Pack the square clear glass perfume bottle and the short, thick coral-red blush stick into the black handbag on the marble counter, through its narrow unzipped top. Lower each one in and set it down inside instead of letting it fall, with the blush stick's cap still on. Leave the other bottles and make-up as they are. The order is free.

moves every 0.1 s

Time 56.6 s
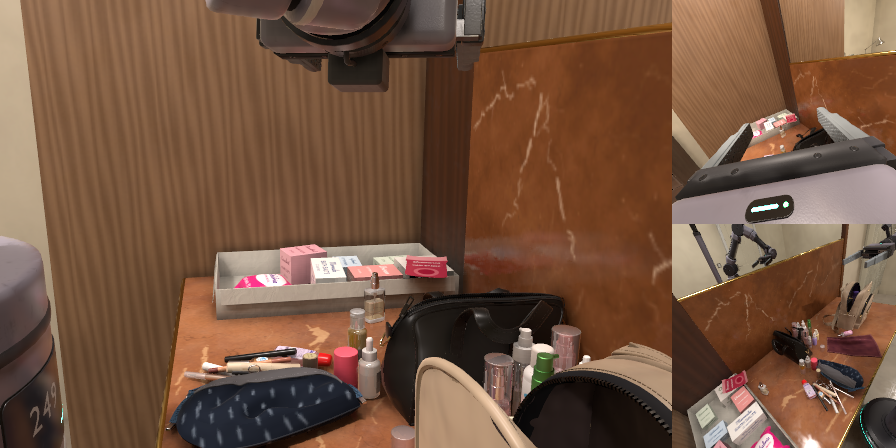C514 R509497374522515596598500478110e445432337

hold
R500502500
R500508500e500508500
R500515500e499516500
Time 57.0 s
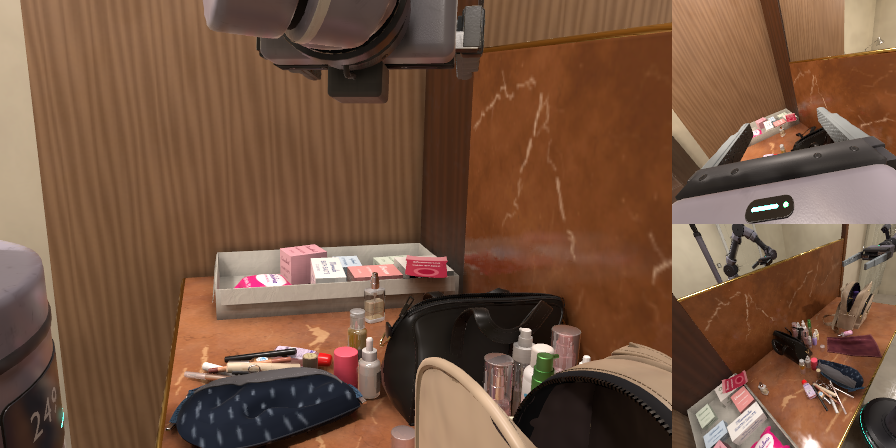C514 R509499374522515596598500478110e445433337

R500521500e500521500
R500526500e502523499
R500525500e502523499
R500522500e501521500
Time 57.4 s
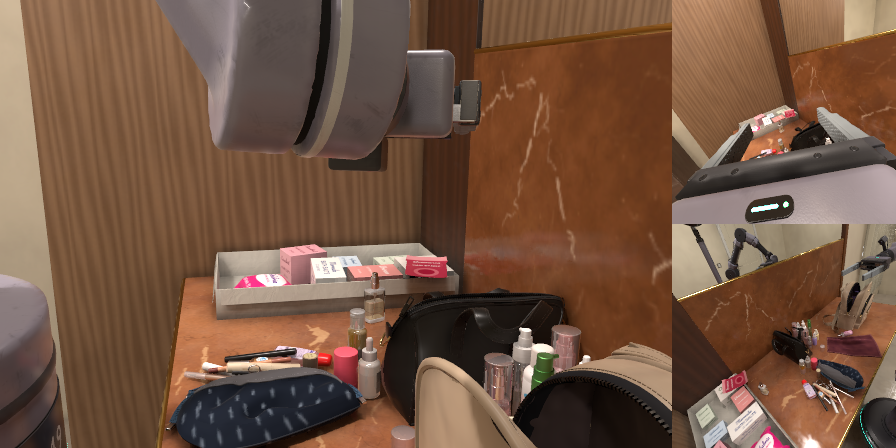C514 R509511374522515596598500478110e445443337

R500519500e500520500
R500519500e500520500
R500520500e500520500
R500520500e500520500
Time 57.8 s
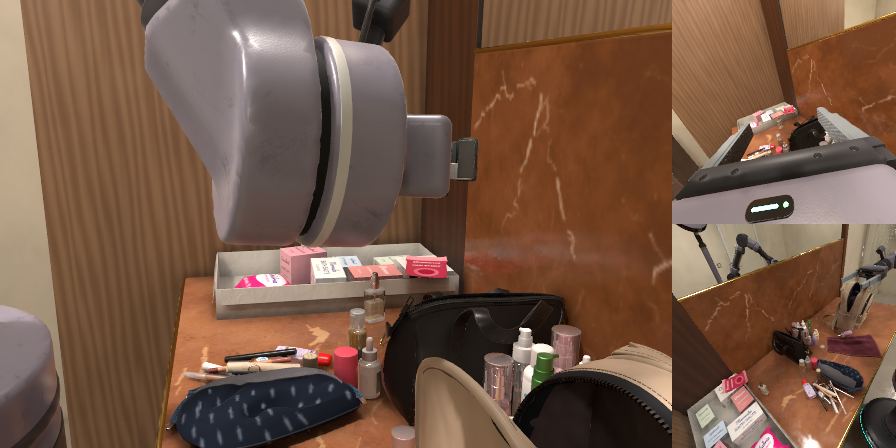C514 R509520374522515596598500478110e445452337

R500519500e499519501
R500514500e497517502
R500507500e497510502
hold
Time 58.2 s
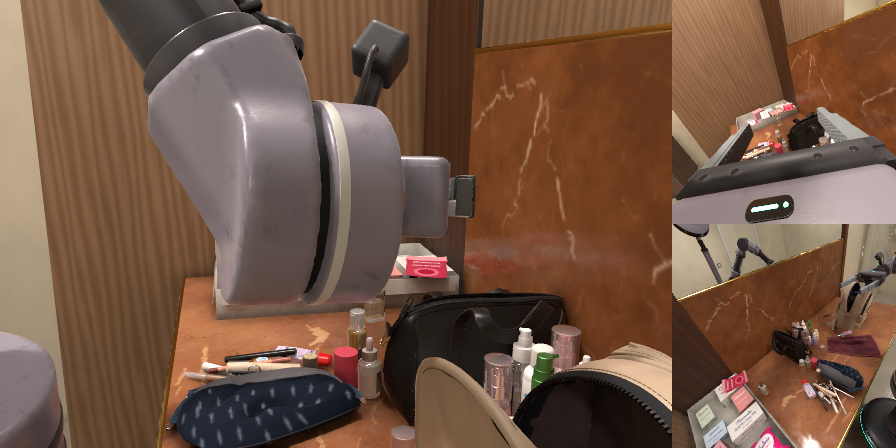C514 R509525374522515596598500478110e444459337

hold
hold
hold
R497500516499499500500
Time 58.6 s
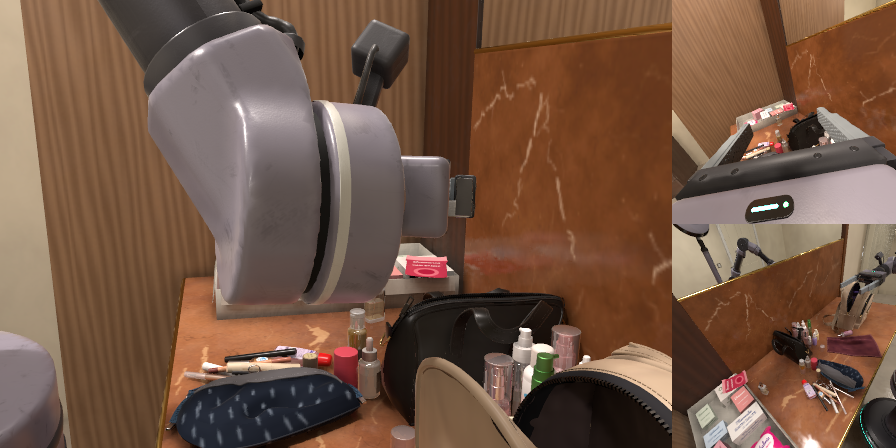C514 R509525374522515596598500478110e445459337

R494501532497496499497
R491502536490487496500
R489504533484479494495
R489506530482475492500
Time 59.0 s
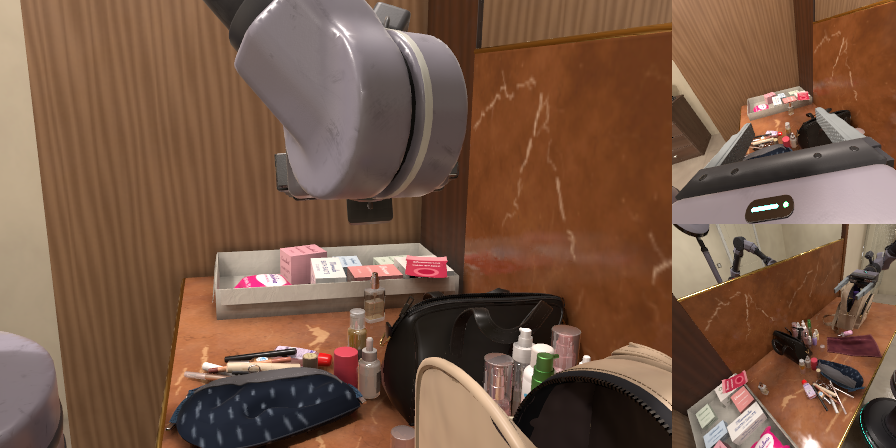C514 R504526390501531595600491502105e444456346

R490506528482473491497
R491506526483472490500
R491506525485473490500
R492506525486473490500
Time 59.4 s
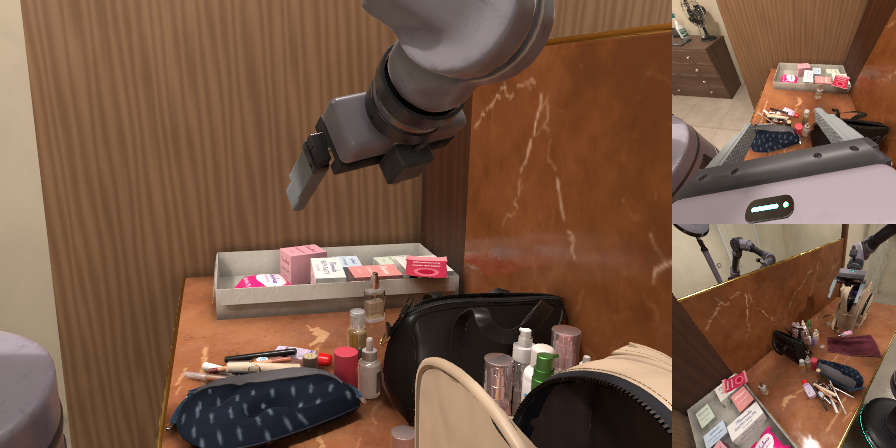C514 R501529400473554580589483541102e448457357

R493506524487472489495
R493507523488471489500
R494506523489471489500
R495506522490471489500
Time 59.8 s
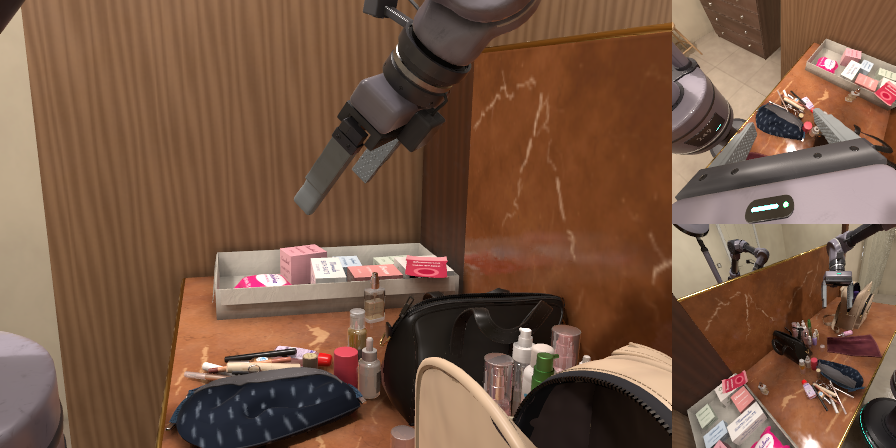C514 R497532412453575546553482583097e453460369

R495507522491471490496
R496507522492470490500
R497507521493470490500
R498507521493470490500
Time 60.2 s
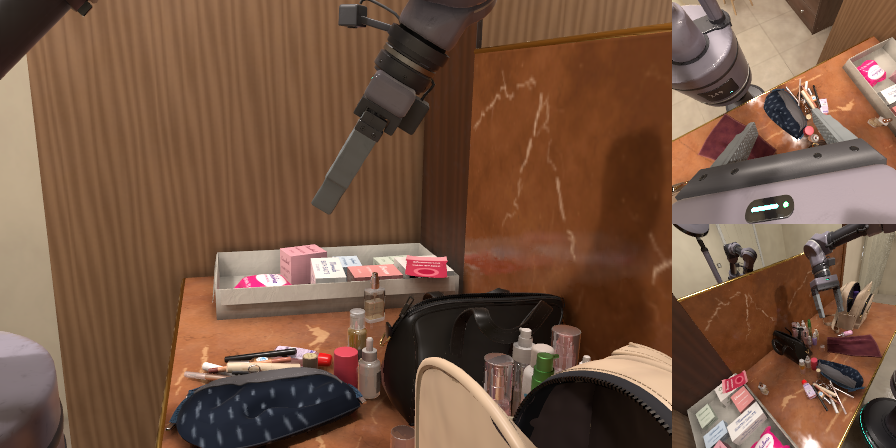C514 R496535422451586513507489599093e455465383

R499507521493469491495
R500507522494469491500
R500508521495469491500
R500508521495469492500
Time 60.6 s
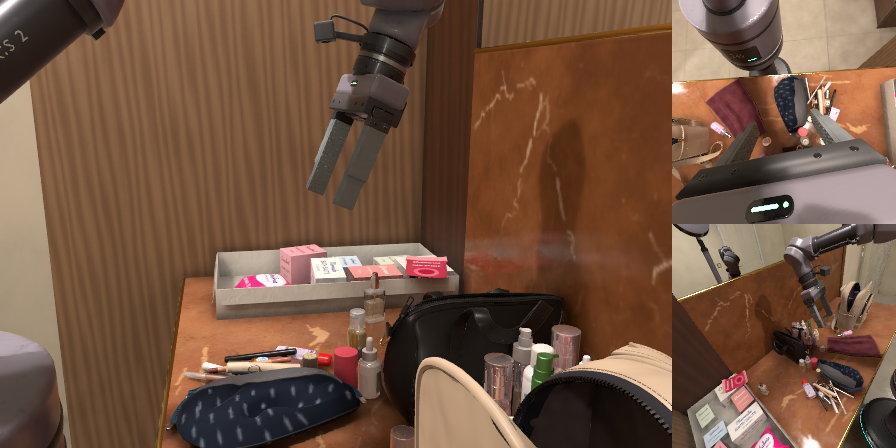C514 R496538431465592484459500591088e454470397

R501507522494469492496
R502508522494469492500
R502507522495468493500
R503507523496468494500
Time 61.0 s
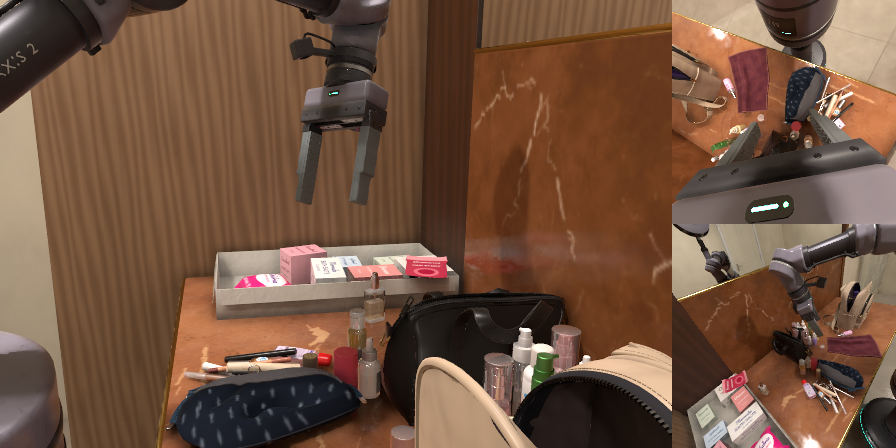C514 R497541441488592464421513560084e449473409

R504508523495468493495
R504508523495468493500
R503508524495468494500
R504509524495468495500
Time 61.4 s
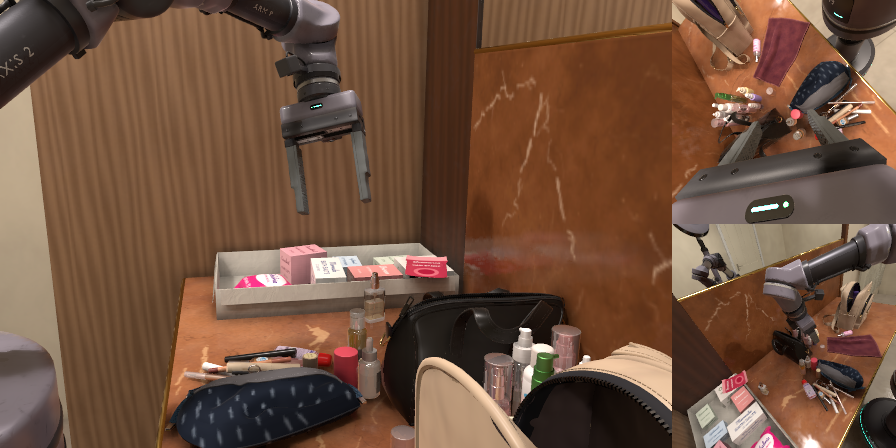C514 R498545452516589457404524513079e441474417

R504509524495468495496
R504508525496468494500
R504508525496468494500
R504510525495468495500
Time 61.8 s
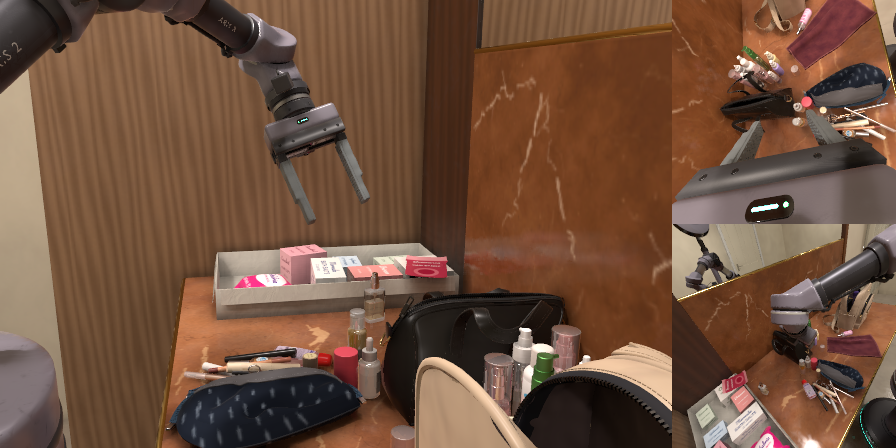C514 R500549463543583464412530464075e433472420

R504511526494468495496
R504510526494468495500
R503510526494468495500
R503511525494467495500
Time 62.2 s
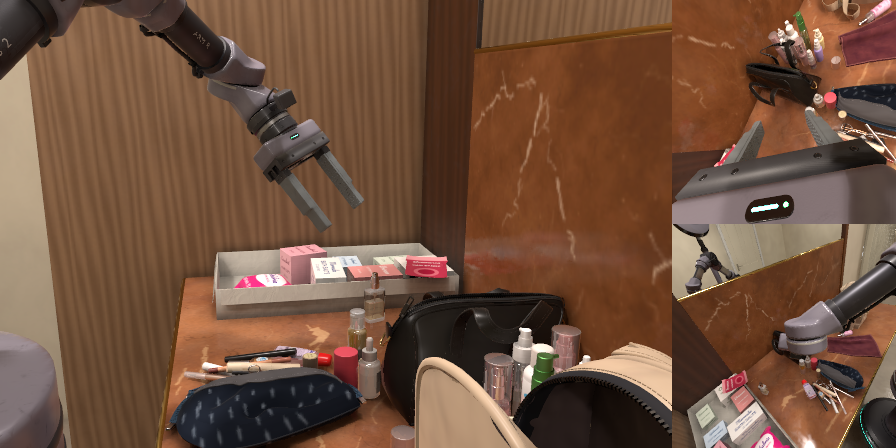C514 R502553473561577479438530428071e428470421

R503512525494468495495
R503512525494468495500
R503513526493468495500
R503514525493468495500
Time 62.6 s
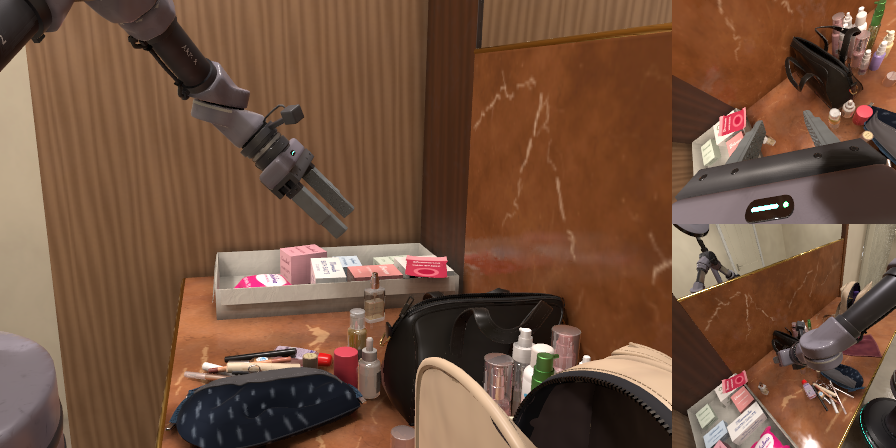C514 R503559487572569507489521403066e426469421

R503514524493468495496
R503515523493468494500
R502516523493469494500
R503517523492470494500
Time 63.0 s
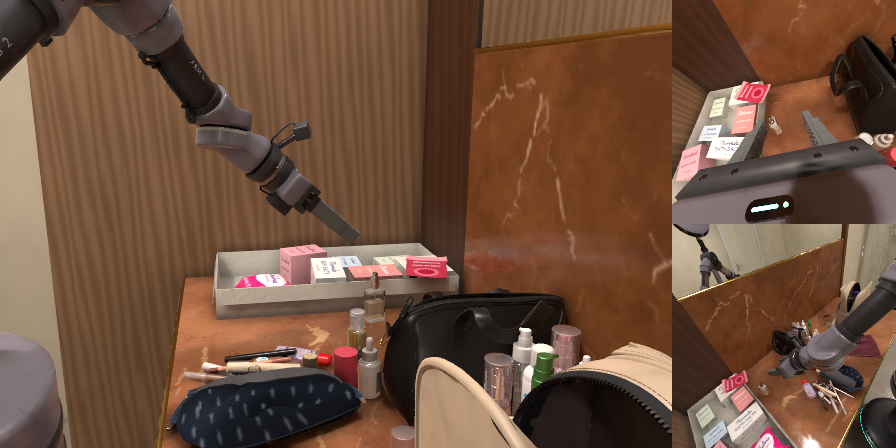C514 R504565498569565532537507407062e429470421

R504520525493472494500
R509533531497483497500
R514541534500494499503
R510528522
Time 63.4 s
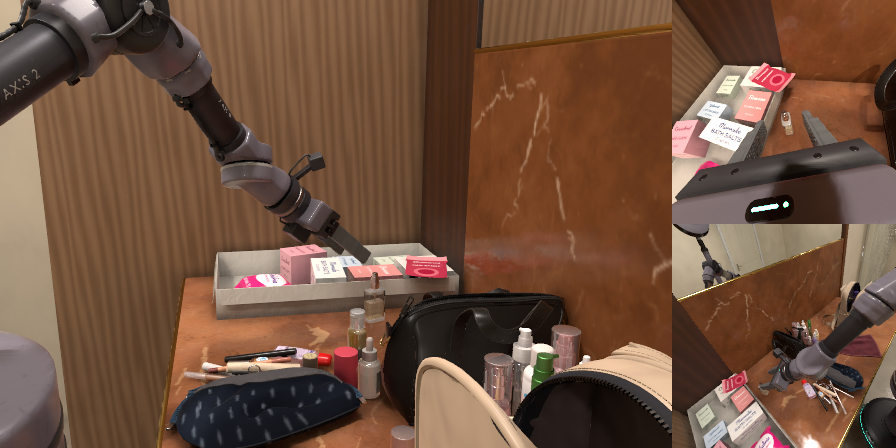C514 R508580512564565542556498417062e435482428

R503509506
hold
R502500499501500501503
R502500500500500501495
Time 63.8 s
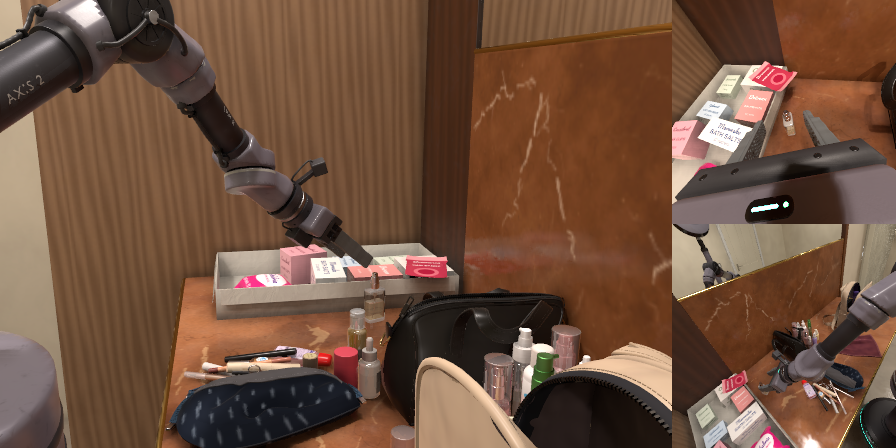C514 R508580512563564543556500417065e436485429

hold
hold
R500501500500500500505
hold
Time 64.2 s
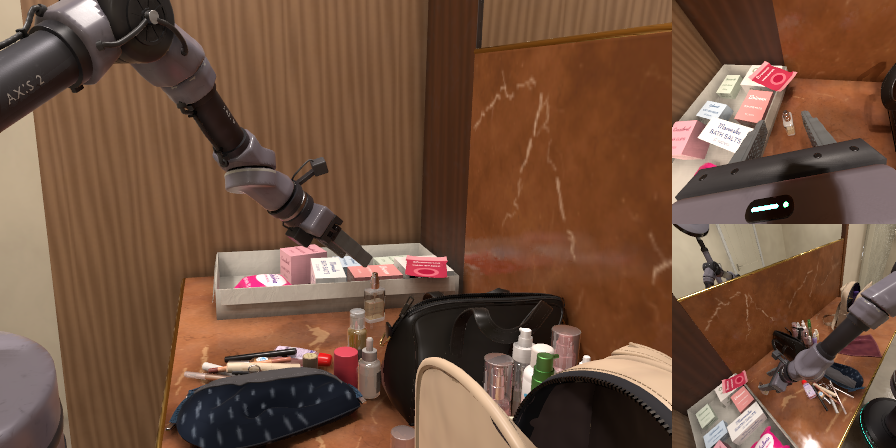C514 R508580512563564543556500417060e436485429

R501502501
R507514507
R511525512
R508519509
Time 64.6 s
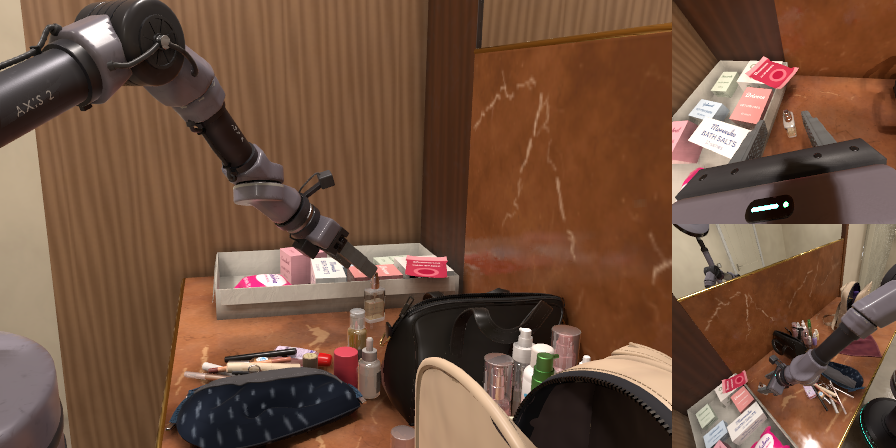C514 R511588515563565543556499417060e438491432

R503506503
hold
hold
hold
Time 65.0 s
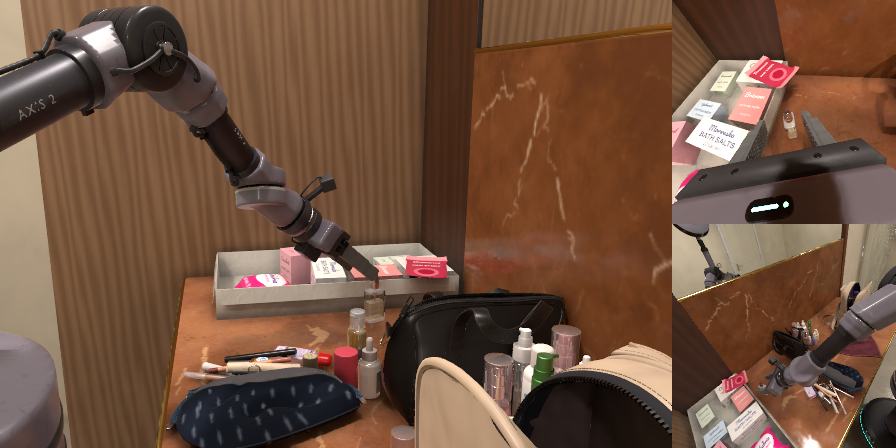C514 R512588515563565543556500417060e438493433

hold
R502507501499502502492
R505514501498504503482
R508519502497505504500
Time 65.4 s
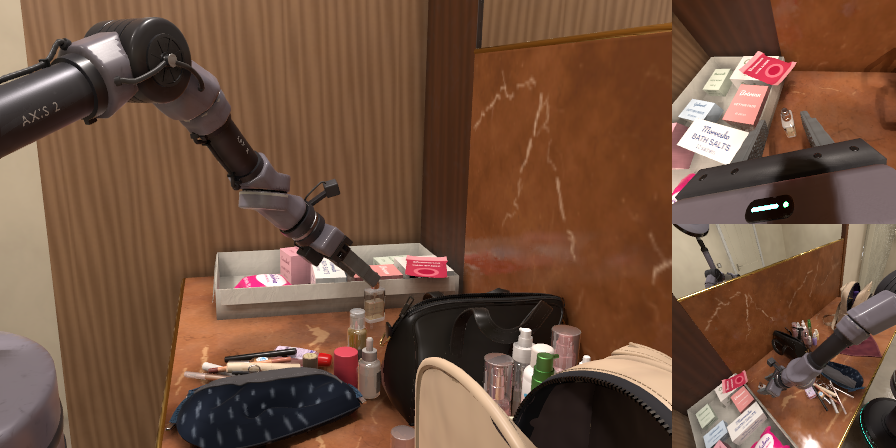C514 R513591516563567540554500416057e439496434

R509521503497504505500
R510521504499502503500
R510519505500501501500
R510517505
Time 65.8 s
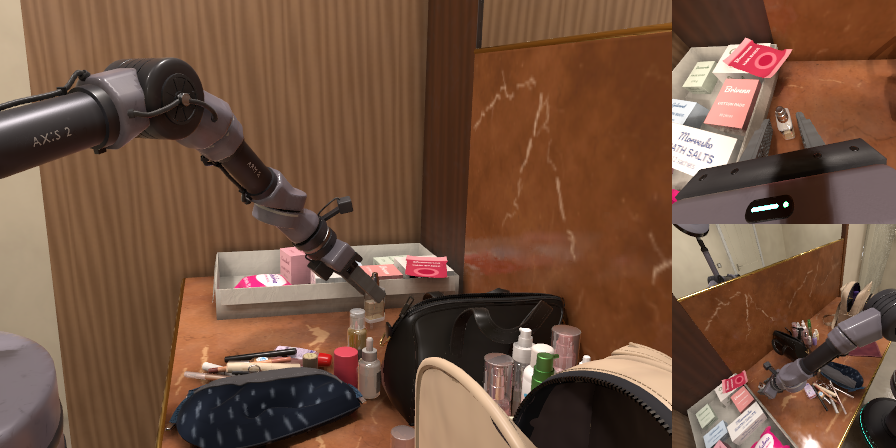C514 R517600517561571535550500413042e442507436

R511515506
R509512506
R507508504500500500460
R504504502500500500460
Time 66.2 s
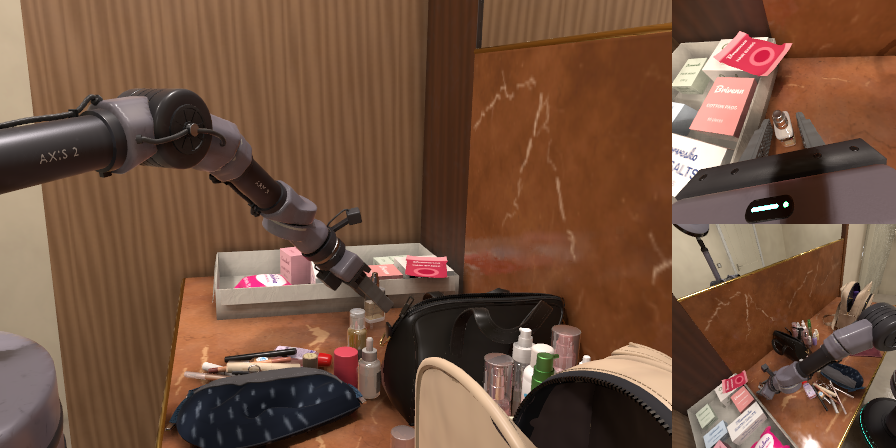C514 R521606519561571535550500413042e444516437

R501501501501499499460
hold
R500499500500500500470
hold
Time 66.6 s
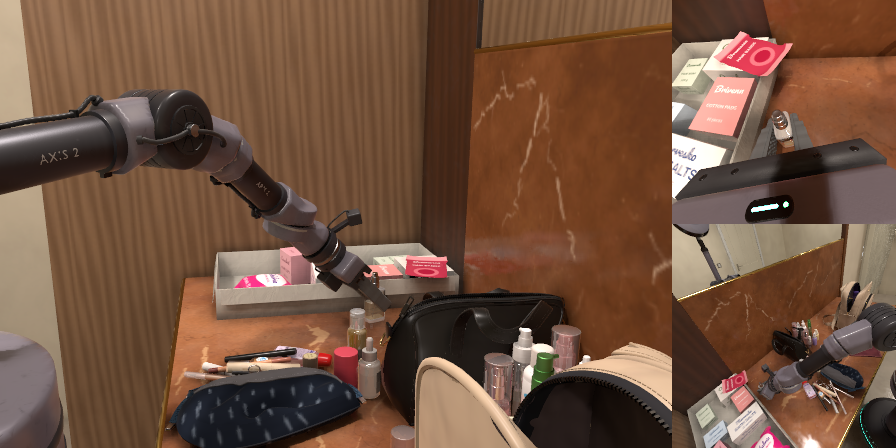C514 R521606520561571536550500414023e444516437

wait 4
R500500500
hold
hold
hold
R496491496500501500500
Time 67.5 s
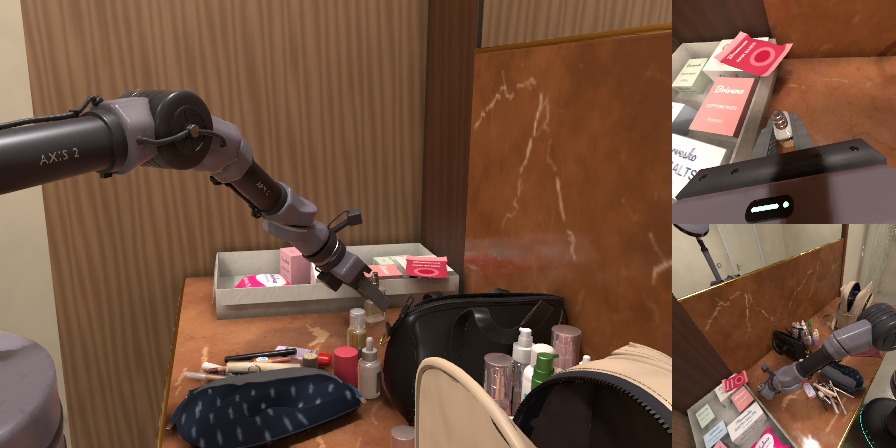C514 R521606520561571536550500414023e444517437

R492483490500503500500
R485482481500509500500
R479486474500514500500
R477490471499516500500
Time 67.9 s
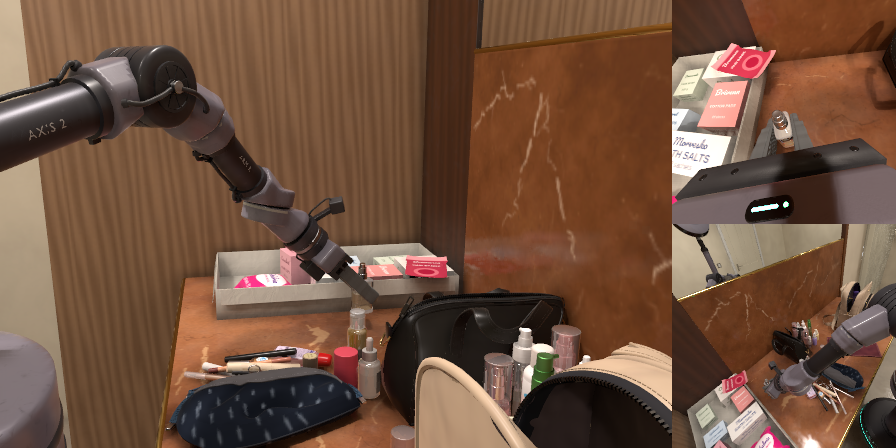C514 R514599511566570527537501407023e440504436

R477495470499517500500
R478500471499516500500
R478503473499515500500
R479508474499514501500
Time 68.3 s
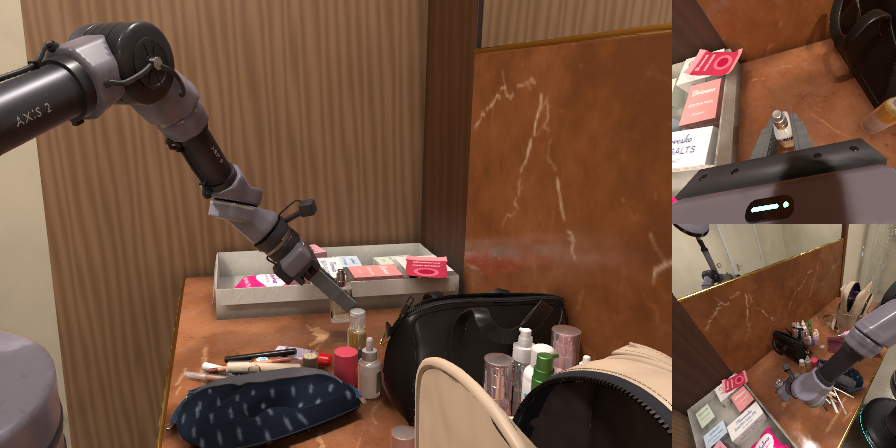C514 R505599500570570514518501402023e433497437

R482512477499513501500
R487515484499509500500
R492514491
R496510495
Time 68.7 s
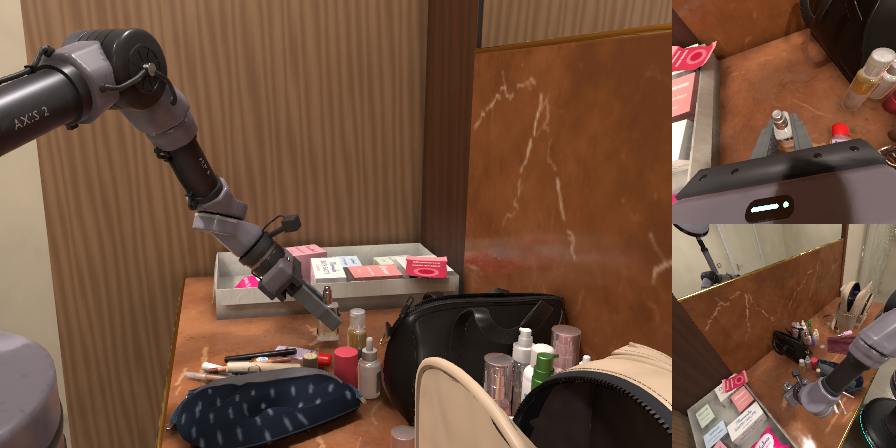C514 R499605492571570504505501400023e430498439

R499507498500500500514
hold
hold
hold
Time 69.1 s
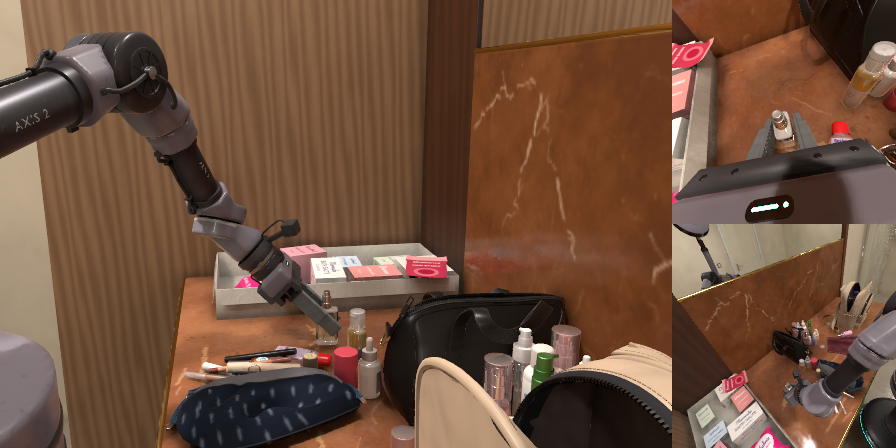C514 R499606492571570504505500400031e430500439

hold
hold
R499500500499500502500
R498500499499500511500
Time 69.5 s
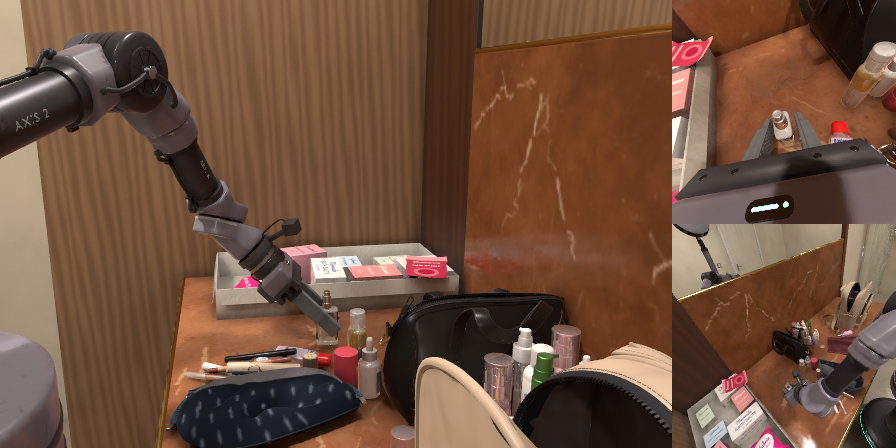C514 R499606492570571504505500400037e431499439

R498499499499500521500
R498497499498500525500
R497496500499500526500
R495497501499500527500
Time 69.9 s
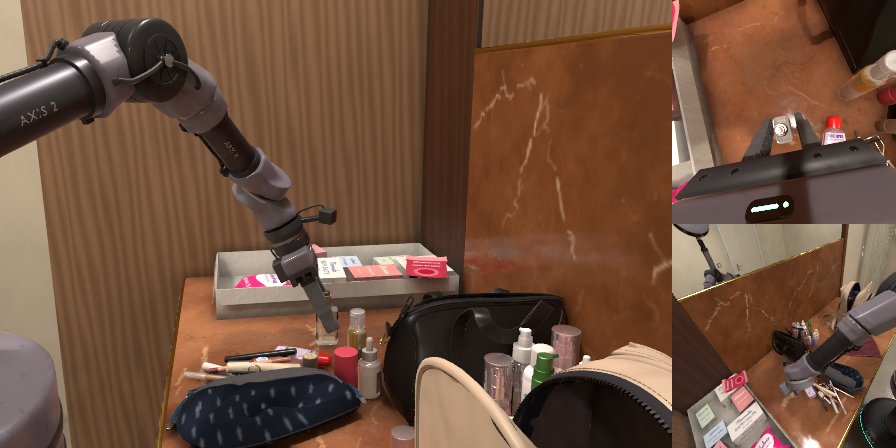C514 R498605492539592501505499400037e438496434

R495497501499500527500
R495496501499500527500
R495496500500500526500
R496497500501499517500
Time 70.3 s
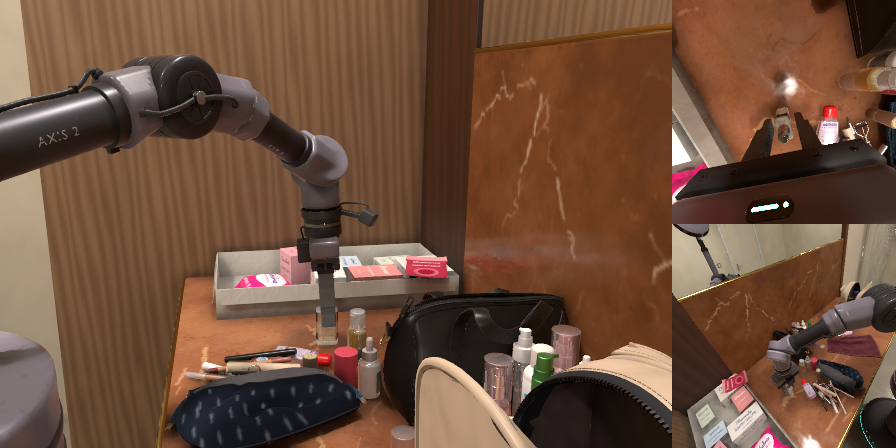C514 R496603492503600500505500400037e448507432

hold
hold
hold
hold
